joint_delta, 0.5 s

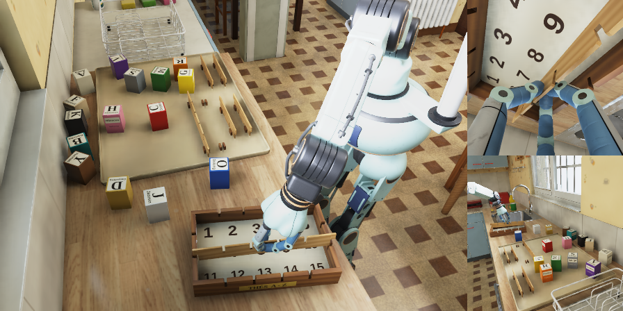R joints -36 55 57 -21 58 -25, 604 363 78, 28 -12 -95, 32 95 -2, 0, tips 0 -9 146, 5 4 146, -5 4 145. Torso joints 322. Base. Camera 863 754 764, -31 -66 -68, -90 43 0

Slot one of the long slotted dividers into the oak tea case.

R504514494497491501536t500528481i470481470m531481470 B500500500
